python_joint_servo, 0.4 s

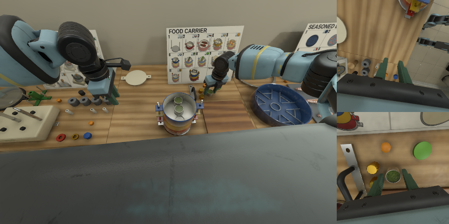R joints 106 39 -113 74 94 -64 27, 565 -304 26, 0 0 -100, 14 -99 0, 50. L joints 114 43 -93 115 93 -88 -18, 432 173 202, 0 -1 -100, -100 0 0, 27. Torso joints 459. Base. Head -6 60. Camera 147 -7 559, 49 -5 -87, -10 -99 0
right.servo_j([1.848, 0.674, -1.980, 1.289, 1.648, -1.122, 0.470])
right.gripper.move(0.050)
left.servo_j([1.993, 0.752, -1.620, 2.009, 1.623, -1.543, -0.317])
left.gripper.move(0.027)
torso.move(0.459)
base.move(0.000, 0.000, 0.000)
head.move(-0.101, 1.051)

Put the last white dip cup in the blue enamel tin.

right.gripper.move(0.042)
head.move(-0.099, 1.050)
